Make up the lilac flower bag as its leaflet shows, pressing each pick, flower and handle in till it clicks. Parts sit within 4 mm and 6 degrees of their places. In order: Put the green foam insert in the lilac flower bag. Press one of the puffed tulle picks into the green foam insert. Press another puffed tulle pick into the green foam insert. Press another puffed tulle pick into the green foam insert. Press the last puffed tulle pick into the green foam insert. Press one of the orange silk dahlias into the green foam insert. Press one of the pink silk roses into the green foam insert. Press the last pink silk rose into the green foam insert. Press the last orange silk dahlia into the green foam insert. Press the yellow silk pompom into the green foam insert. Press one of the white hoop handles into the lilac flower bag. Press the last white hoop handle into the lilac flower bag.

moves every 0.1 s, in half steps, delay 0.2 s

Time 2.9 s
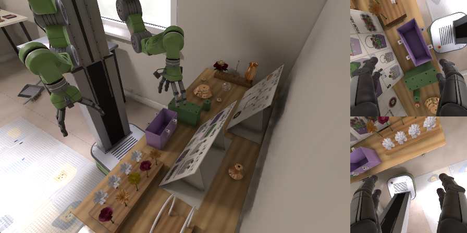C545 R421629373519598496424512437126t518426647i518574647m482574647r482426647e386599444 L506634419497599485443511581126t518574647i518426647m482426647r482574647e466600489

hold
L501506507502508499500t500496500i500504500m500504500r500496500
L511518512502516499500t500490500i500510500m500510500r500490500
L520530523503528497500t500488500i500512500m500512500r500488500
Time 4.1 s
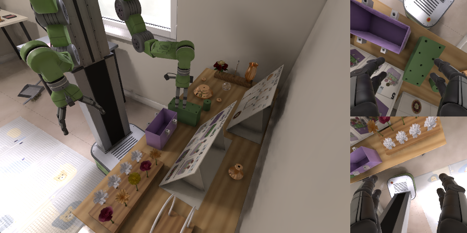C545 R421628375519598495424512437126t518426647i518574647m482574647r482426647e386599444 L518655440497600495512506599104t518561647i518441647m482441647r482559647e465603497

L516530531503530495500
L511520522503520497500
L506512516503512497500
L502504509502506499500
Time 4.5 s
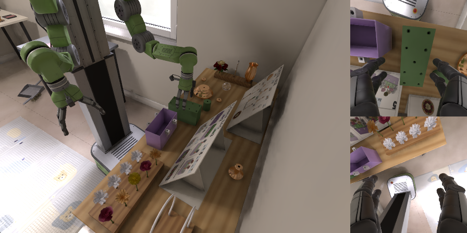C545 R421629375519598495424512437126t518426647i518574647m482574647r482426647e386599444 L523663448499600499539502592102t518560647i518441647m482441647r482559647e465604499

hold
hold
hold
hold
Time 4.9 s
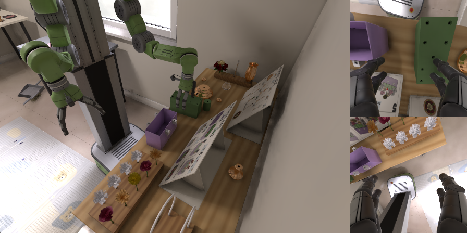C545 R421629375519598495424512437126t518426647i518574647m482574647r482426647e386599444 L524664449499600500543501590103t518560647i518441647m482441647r482559647e465604499

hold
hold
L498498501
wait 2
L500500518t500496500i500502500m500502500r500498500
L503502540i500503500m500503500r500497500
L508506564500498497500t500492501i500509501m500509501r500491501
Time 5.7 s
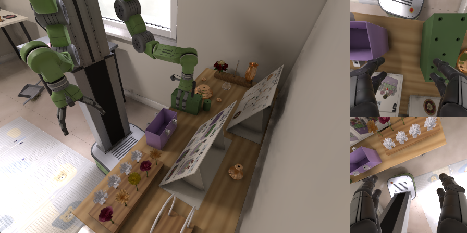C545 R421629375519598495424512437126t518426647i518574647m482574647r482426647e386599444 L524664449499600500543501590103t518560647i518441647m482441647r482559647e465604499

L511508583500496497500t500500501i500499500m500499500r500501500
L510508581t500497500i500506500m500506500r500494500
L508508567502498499500t500502499i500498499m500498499r500502499
L506518543t500499500i500504500m500504500r500496500
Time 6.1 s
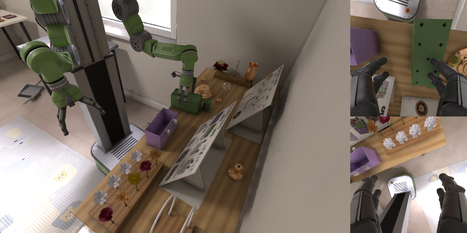C545 R421629375519598495424512437126t518426647i518574647m482574647r482426647e386599444 L526665464500600499541501591094t518555647i518445647m482445647r482555647e460605506

L503528521t500502500i500497500m500497500r500503500
L501528507t500501500i500498500m500498500r500502500
L498524501
L498514501
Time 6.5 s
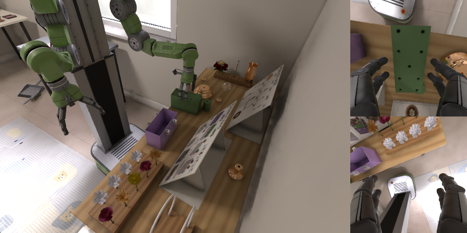C545 R421628375519598495424512437126t518426647i518574647m482574647r482426647e386599444 L527669472501600500541500591092t518554647i518447647m482447647r482553647e458606507

hold
hold
Lt500496500i500502500m500502500r500498500
Lt500490500i500507500m500507500r500493500
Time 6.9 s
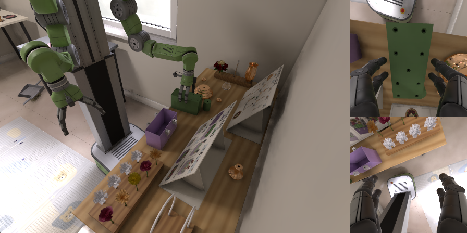C545 R421629375519598495424512437126t518426647i518574647m482574647r482426647e386599444 L527673472501600500541500591095t518556647i518445647m482445647r482555647e458606507

Lt500488500i500511500m500511500r500489500
Li500511500m500511500r500489500
Lt500495500i500504500m500504500r500496500
Lt500508500i500499500m500499500
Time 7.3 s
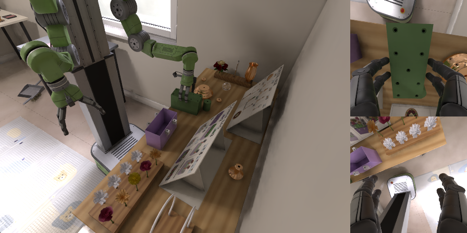C545 R421629375519598495424512437126t518426647i518574647m482574647r482426647e386599444 L527673472501600500541500591076t518545647i518453647m482453647r482547647e458606507

Lt500503500i500506500m500506500r500494500
Lt500497500i500514499m500514499r500486499
Lt500489500i500519498m500519498r500481498
hold
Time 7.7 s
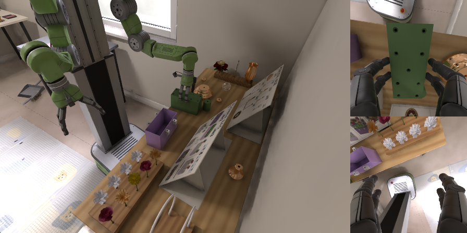C545 R421629375519598495424512437126t518426647i518574647m482574647r482426647e386599444 L527673472501600500541500591077t518549647i518455647m482455647r482545647e458606507

hold
Lt500493499
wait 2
L498496501r500480498
L498478501
L497458497
L499444477500510500500
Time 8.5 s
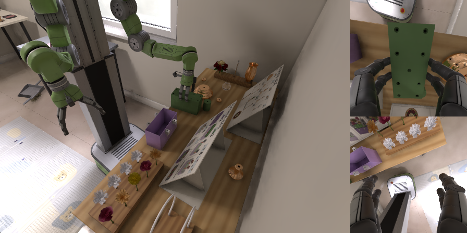C545 R421629375519598495424512437126t518426647i518574647m482574647r482426647e386599444 L527672472501600500541500591072t518546647i518458647m482457647r482545647e458606507

L500436455500520500500
L500440433500528500500
L501452419501534502500
L501458414500536503500
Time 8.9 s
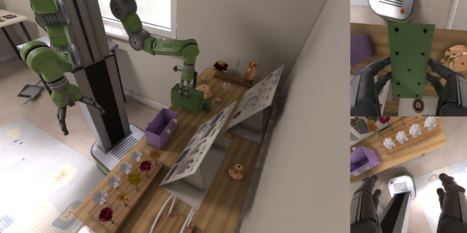C545 R421628375519598495424512437126t518426647i518574647m482574647r482426647e386599444 L527660465501600500550499587072t518546647i518458647m482457647r482545647e460604506

L501456414498536501500
L500456415498536501500
L500456415500536500500
L498458416499536498500
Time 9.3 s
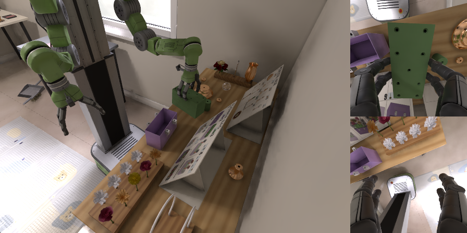C545 R421629375519598495424512437126t518426647i518574647m482574647r482426647e386599444 L528649444500600500574500568072t518546647i518458647m482457647r482545647e470599494

L500460418497536500500
L500466421498534501500
L501472428498530501500
L501482449497522500500
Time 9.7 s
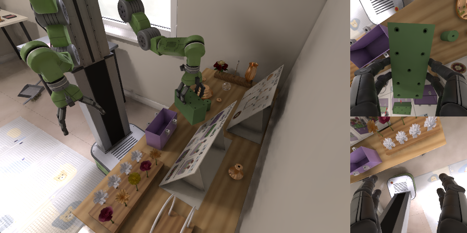C545 R421629375519598495424512437126t518426647i518574647m482574647r482426647e386599444 L528641425500600500589500545072t518546647i518458647m482457647r482545647e477592482

L499490469499514498500
L498496489
L499496498
R500498503
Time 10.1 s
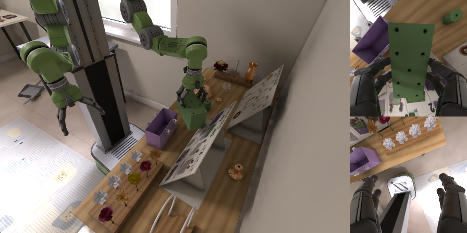C545 R421629375519598495424512437126t518426647i518574647m482574647r482426647e386599444 L528639417500600500594500534072t518546647i518458647m482457647r482545647e480589476

hold
hold
hold
L500500503
L500500503
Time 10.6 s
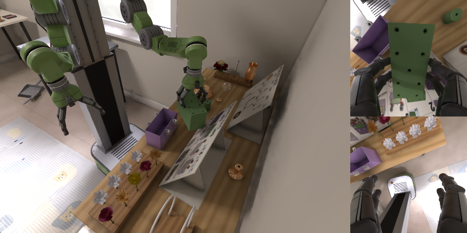C545 R421628375519598495424512437126t518426647i518574647m482574647r482426647e386599444 L528639417501600500594500535072t518546647i518458647m482457647r482545647e480589476

hold
hold
L487498501499508498500
L473498500499516498500
L456500501497524497500
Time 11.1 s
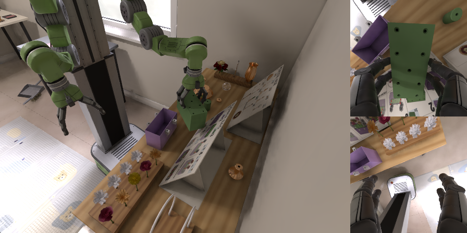C545 R421628375519598495424512437126t518426647i518574647m482574647r482426647e386599444 L528639417501600500594500535072t518546647i518458647m482457647r482545647e480589476

L446498502497532497500
L440498502499536496500
L441498499499536496500
L441500499497534497500
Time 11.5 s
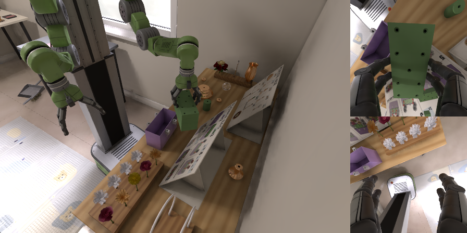C545 R421629375519598495424512437126t518426647i518574647m482574647r482426647e386599444 L520639416502600498598498517072t518546647i518458647m482457647r482545647e474592479

L442500500497534497500
L442500500496536495500
L442500500497536497500
L443498502497534497500
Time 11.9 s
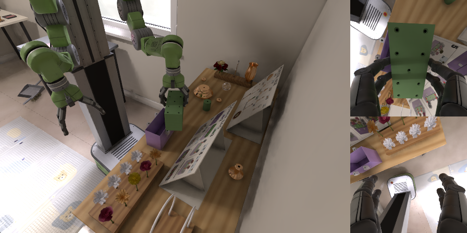C545 R421629375519598495424512437126t518426647i518574647m482574647r482426647e386599444 L505639416506600495599494487072t518546647i518458647m482457647r482545647e465595486

L446500502497530497500
L457504500499524498500
L472508501499518498500
L486514502
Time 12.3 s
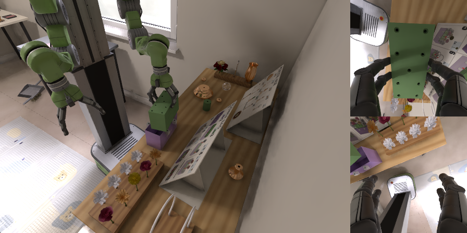C545 R421629375519598495424512437126t518426647i518574647m482574647r482426647e386599444 L495639416507599492593491466072t518546647i518458647m482457647r482545647e460596489

L493518504500502500500
L495516507
L495512512
L498510510501500502500
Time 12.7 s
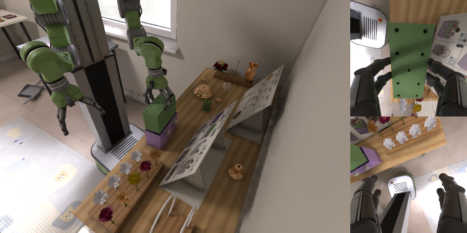C545 R421629375519598495424512437126t518426647i518574647m482574647r482426647e386599444 L490642416507599491590490458072t518546647i518458647m482457647r482545647e459598492

L500512506503500503500
L503516500504500505500
L506516495505500506500
L506516495508500506500
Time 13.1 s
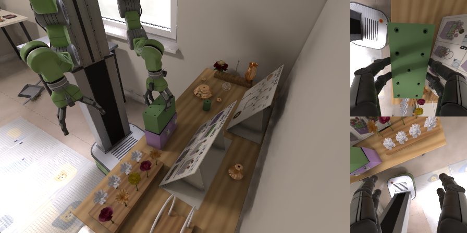C545 R421628375519598495424512437126t518426647i518574647m482574647r482426647e386599444 L490645417505600492590492458072t518546647i518458647m482457647r482545647e459598491

L506514495507500505500
L506516495504500505500
L503518497503500503500
L500528497501500502500
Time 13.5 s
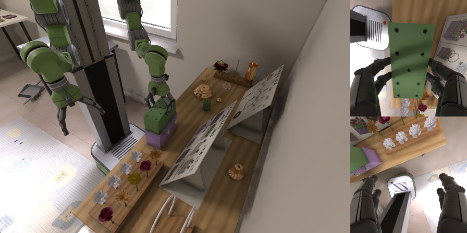C545 R421629375519598495424512437126t518426647i518574647m482574647r482426647e386599444 L492649416502600497590497458072t518546647i518458647m482457647r482545647e461597488

L499540498501500502500
L498550501
L501554502
L500546503
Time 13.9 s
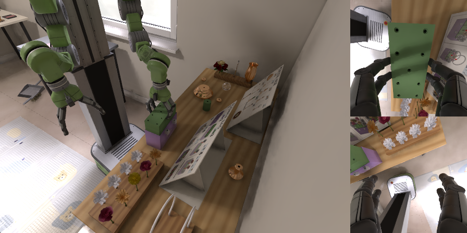C545 R421628375519598495424512437126t518426647i518574647m482574647r482426647e386599444 L492656415499600500591500458072t518546647i518458647m482457647r482545647e462598486

L498532501t500495500i500512499m500512499r500485499
L498516501t500498500i500504500m500504500r500495500
Lt500501500i500499500m500499500r500501500
L500498503t500501500i500499500m500499500r500501500
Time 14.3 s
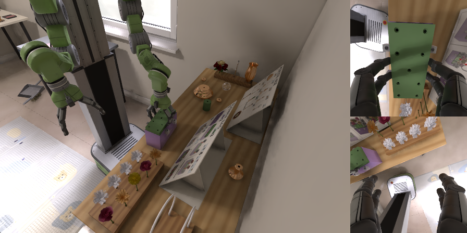C545 R421629375519598495424512437126t518426647i518574647m482574647r482426647e386599444 L492666414499600500591501458073t518546647i518458647m482457647r482545647e462600486

Lt500502500i500498500m500498500r500502500
Lt500502500i500498500m500498500r500502500
Lt500505500i500493500m500493500r500505500
Lt500508500i500489500m500490500r500508500
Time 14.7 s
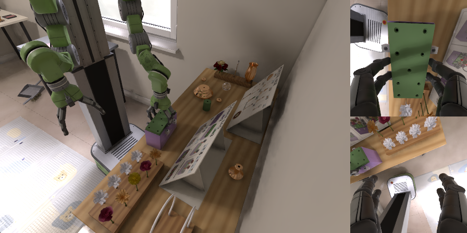C545 R421629375519598495424512437126t518426647i518574647m482574647r482426647e386599444 L492666415499600499591500458076t518548647i518456647m482455647r482547647e462601486

Lt500506500i500491500
hold
hold
hold
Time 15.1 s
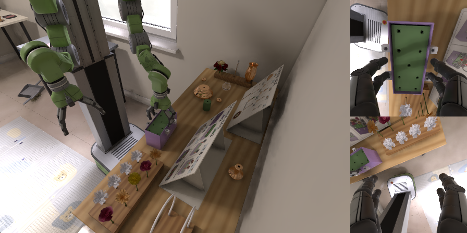C545 R421629375519598495424512437126t518426647i518574647m482574647r482426647e386599444 L492666415499600499591500458093t518555647i518446647m482446647r482554647e462601486

L498496501
L498484501
L500472503500502500500
L500470503
L498476501
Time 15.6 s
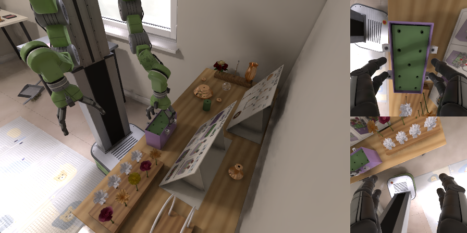C545 R421629375519598495424512437126t518426647i518574647m482574647r482426647e386599444 L492665414499600499591500458095t518556647i518445647m482445647r482555647e462600486

L498486501502502499500
hold
hold
hold
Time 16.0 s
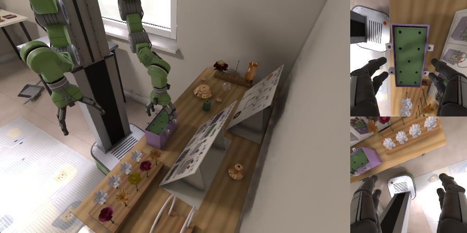C545 R421629375519598495424512437126t518426647i518574647m482574647r482426647e386599444 L492660415500600500590500456095t518556647i518445647m482445647r482555647e462599486

R518498503t500505500i500495500m500495500r500505500 L502482506
R541498501t500511500i500489500m500489500r500511500e501496483 L509464511499498498500e501498502
R567500497t500511500i500489500m500489500r500511500 L526460530499496496500
R588500497t500509499i500489499m500489499r500511499 L548466551499494490500
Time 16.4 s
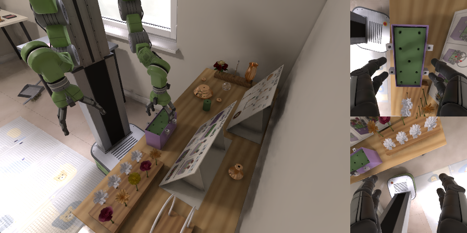C545 R423629375519598495424512437126t518427647i518572647m482572647r482428647e386600443 L492658415500600500590500456095t518556647i518445647m482445647r482555647e462599486

R601498497t500507500i500489500m500489500r500511500 L562468565498492486500
R604496497t500505500i500489500m500489500r500511500 L569466573497490484500
R604496497t500506500i500488500m500488500r500512500 L572466576497490484500
R602496498t500507500i500489500m500489500r500511500 L573466577498490483500
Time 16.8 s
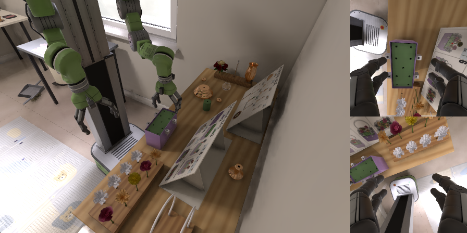C545 R440629373518598495424511437100t518441647i518557647m482557647r482443647e390600434 L502650424507600498591493460095t518556647i518445647m482445647r482555647e461600492

R601496497t500508500i500489500m500489500r500511500 L572466576498490483500
R600498495t500508500i500488500m500488500r500512500 L572466576498490483500
R592498496t500509500i500495500m500495500r500505500 L572468576498490483500
R578496498t500509500i500495500m500495500r500505500 L572468576498490483500
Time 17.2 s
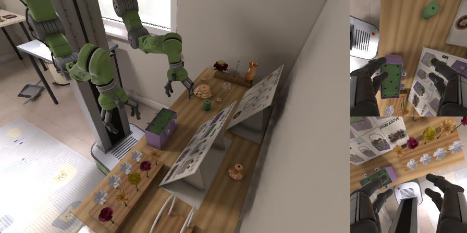C545 R463629372518598495424511437078t518449647i518544647m482544647r482456647e401600423 L518643440518598496593481467095t518556647i518445647m482445647r482555647e459600501

R554496498t500509500i500497500m500497500r500503500e525498486 L572466576498490483500e495486518
R534498499t500502499i500495499m500495499r500505499 L569466575498490483500
R516498500t500510498i500482496m500482496r500518496 L569466575498490483500
Rt500504500i500499500m500499500r500501500 L570466574497490481500
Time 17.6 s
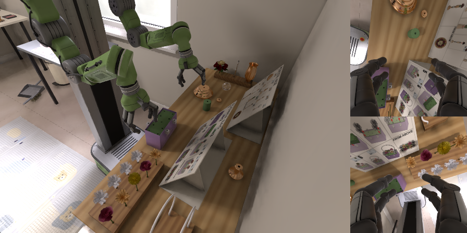C545 R480629371519598495424511437060t518461647i518536647m482536647r482464647e412599417 L534636456530595495592470475095t518556647i518445647m482445647r482555647e458599506

Rt500510500i500491499m500491499r500509499 L570464574497490481500
Rt500499501i500508502m500508502r500492502 L570466574498490483500
R498498501 L570466574498490483500
L570466574497490481500
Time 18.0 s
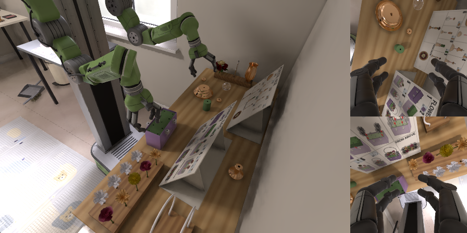C545 R483629371519598495424512437041t518470646i518527646m482527646r482473646e414598416 L552628474543590495589457483095t518556647i518445647m482445647r482555647e460598507

Rt500498500 L570466574495490483500
L570466574497490484500
L572464573498490483500
L569466573498490483500
